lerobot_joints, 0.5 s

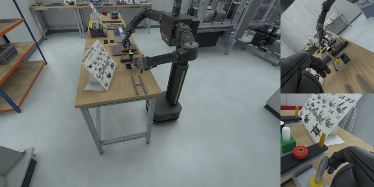R joints 100 76 -122 117 98 -27 14, 447 -228 1001, -17 37 -91, 91 41 0, 39, tips 13 14 104, 20 65 105, 5 65 105, -8 34 55, -18 33 50. L joints 83 77 -93 82 148 -80 -95, 445 354 1070, 0 -34 -94, 0 94 -34, 52, tips 13 -7 105, 20 -71 106, 6 -72 105, -9 -34 55, -18 -33 50. Torso joints 806. Base. Camera 655 1177 1595, -19 -71 -67, -97 23 2
{"right_j1.pos": 100.1, "right_j2.pos": 76.0, "right_j3.pos": -122.5, "right_j4.pos": 116.9, "right_j5.pos": 97.8, "right_j6.pos": -26.9, "right_j7.pos": 13.9, "right_grip.pos": 48, "right_thumb_x.pos": 12.7, "right_thumb_y.pos": 13.6, "right_thumb_z.pos": 104.4, "right_index_x.pos": 19.5, "right_index_y.pos": 65.3, "right_index_z.pos": 105.4, "right_middle_x.pos": 5.3, "right_middle_y.pos": 64.9, "right_middle_z.pos": 105.2, "right_ring_x.pos": -8.2, "right_ring_y.pos": 33.6, "right_ring_z.pos": 55.2, "right_little_x.pos": -17.5, "right_little_y.pos": 33.1, "right_little_z.pos": 50.3, "left_j1.pos": 83.4, "left_j2.pos": 76.9, "left_j3.pos": -93.0, "left_j4.pos": 82.1, "left_j5.pos": 147.6, "left_j6.pos": -80.4, "left_j7.pos": -94.9, "left_grip.pos": 64, "left_thumb_x.pos": 12.6, "left_thumb_y.pos": -7.0, "left_thumb_z.pos": 104.7, "left_index_x.pos": 19.7, "left_index_y.pos": -71.4, "left_index_z.pos": 105.6, "left_middle_x.pos": 5.8, "left_middle_y.pos": -71.7, "left_middle_z.pos": 105.4, "left_ring_x.pos": -8.8, "left_ring_y.pos": -34.2, "left_ring_z.pos": 55.5, "left_little_x.pos": -17.6, "left_little_y.pos": -33.0, "left_little_z.pos": 49.8, "t1.pos": 805.7, "forward.pos": 0.0, "left.pos": 0.0, "turn_left.pos": 0.0}

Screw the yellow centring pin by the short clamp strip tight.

{"right_j1.pos": 98.3, "right_j2.pos": 74.7, "right_j3.pos": -123.3, "right_j4.pos": 116.8, "right_j5.pos": 95.1, "right_j6.pos": -24.4, "right_j7.pos": 16.0, "right_grip.pos": 48, "right_thumb_x.pos": 12.7, "right_thumb_y.pos": 13.9, "right_thumb_z.pos": 104.4, "right_index_x.pos": 19.5, "right_index_y.pos": 65.4, "right_index_z.pos": 105.3, "right_middle_x.pos": 5.3, "right_middle_y.pos": 65.3, "right_middle_z.pos": 105.3, "right_ring_x.pos": -8.2, "right_ring_y.pos": 34.1, "right_ring_z.pos": 54.7, "right_little_x.pos": -17.3, "right_little_y.pos": 33.1, "right_little_z.pos": 50.4, "left_j1.pos": 83.4, "left_j2.pos": 76.9, "left_j3.pos": -93.0, "left_j4.pos": 82.1, "left_j5.pos": 147.6, "left_j6.pos": -80.4, "left_j7.pos": -94.9, "left_grip.pos": 65, "left_thumb_x.pos": 12.7, "left_thumb_y.pos": -6.6, "left_thumb_z.pos": 104.7, "left_index_x.pos": 19.7, "left_index_y.pos": -71.6, "left_index_z.pos": 105.6, "left_middle_x.pos": 5.8, "left_middle_y.pos": -71.8, "left_middle_z.pos": 105.4, "left_ring_x.pos": -8.8, "left_ring_y.pos": -34.2, "left_ring_z.pos": 55.5, "left_little_x.pos": -17.4, "left_little_y.pos": -33.0, "left_little_z.pos": 49.8, "t1.pos": 805.7, "forward.pos": 0.0, "left.pos": 0.1, "turn_left.pos": 0.0}
